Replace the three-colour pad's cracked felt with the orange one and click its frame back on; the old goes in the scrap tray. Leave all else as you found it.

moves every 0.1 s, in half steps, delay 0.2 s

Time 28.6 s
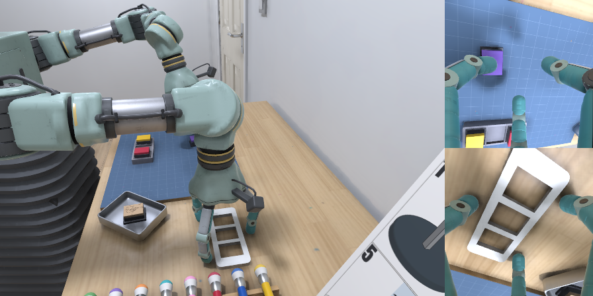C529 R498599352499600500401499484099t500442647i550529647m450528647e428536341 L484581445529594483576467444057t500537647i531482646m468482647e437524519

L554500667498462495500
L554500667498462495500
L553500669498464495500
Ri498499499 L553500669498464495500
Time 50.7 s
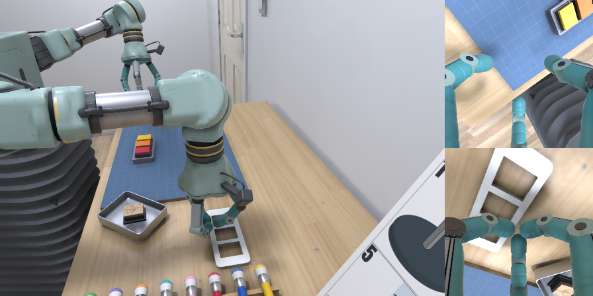C529 R494597351500600500401500484020t500480633i515509632m485508632e425534335 L438571479509594467515466407065t500540647i535480646m465480647e407525564

R498528499t500498499
R498526499
R497518501
hold
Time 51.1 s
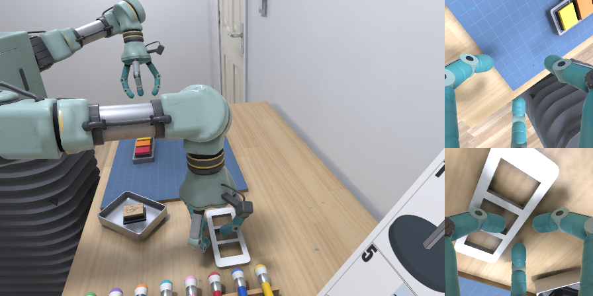C529 R494602351500600500401500483034t500475633i522513633m478512633e425537335 L438571479509594467515466407065t500540647i535480646m465480647e407525564

hold
R496502500
L500498500
hold
Rt500505501i496498500m504498500
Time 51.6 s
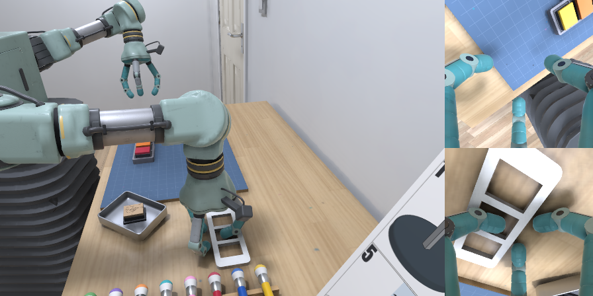C529 R494602351501600500401501483034t500475632i522513633m478512633e425538335 L438571479509594467515466407065t500540647i535480646m465480647e407525564

Rt500506501i495497500
Rt500506500m504498500
Rt500504500i496497500m504498500
Rt500503500i496497500m504498500
Rt500503500i496498500m504498500
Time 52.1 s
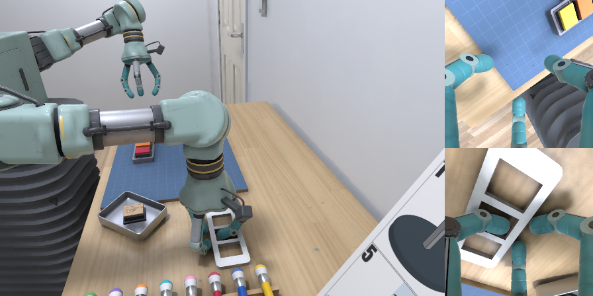C529 R494603352501600500401501483024t500481633i517510632m482510632e425538335 L438571479509594467515466407065t500540647i535480646m465480647e407525564

Rt500503500i496498500m504498500
Rt500503500i496498500m504498500
Rt500499500i496498500m504498500
Ri496497500m504497500
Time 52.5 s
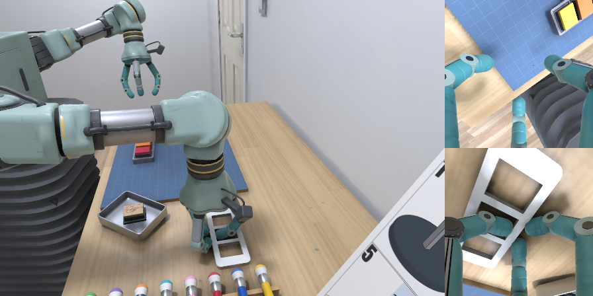C529 R494603352501600500401500483015t500484632i513508632m487508632e425538335 L438571479509594467515466407065t500540647i535480646m465480647e407525564

Ri496497500m504497500
Ri496497500m504497500
R498498499i501500500m504497500
R498496499m504497500
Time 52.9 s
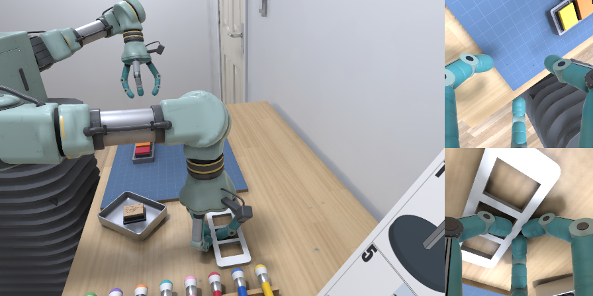C529 R494603351500600500401500483011t500483633i510506633m491506633e425538335 L438571479509594467515466407065t500540647i535480646m465480647e407525564

R498492499m504497500
R498488499t500502499i497498499m502499498
R496482500t500505498i494497497m504497496
R496476500
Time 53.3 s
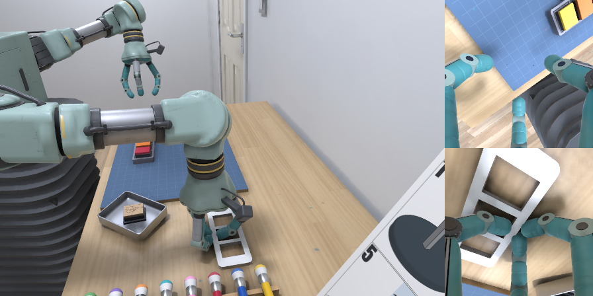C529 R494602351500600500401500483010t500482633i511506633m493504634e425537335 L438571479509594467515466407065t500540647i535480646m465480647e407525564

R496472500
R498472499i496497498
R497472501
R497472501t500504498
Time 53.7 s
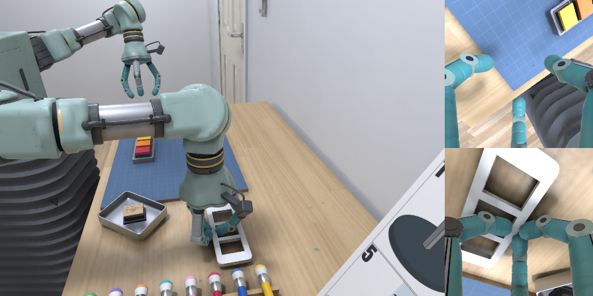C529 R494599351500600500401500483006t500483633i507505632m494505633e425535335 L438571479509594467515466407065t500540647i535480646m465480647e407525564

R497478501
hold
hold
hold
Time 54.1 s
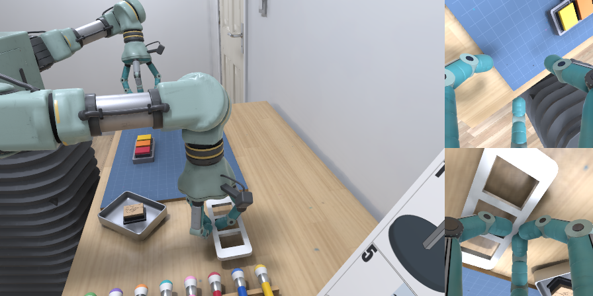C529 R494596351500600500401500483006t500483633i507505632m494505633e425534335 L438571479509594467515466407065t500540647i535480646m465480647e407525564

hold
R492478509
R482460521
R465446546
R447446571
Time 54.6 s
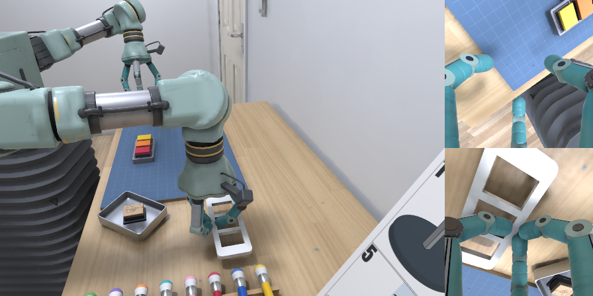C529 R494594352500600500401500483006t500483633i507505632m494505633e424532335 L438571479509594467515466407065t500540647i535480646m465480647e407525564

R429458598498500499500
R418472615
R412484623497502501500
R410488627497502501500
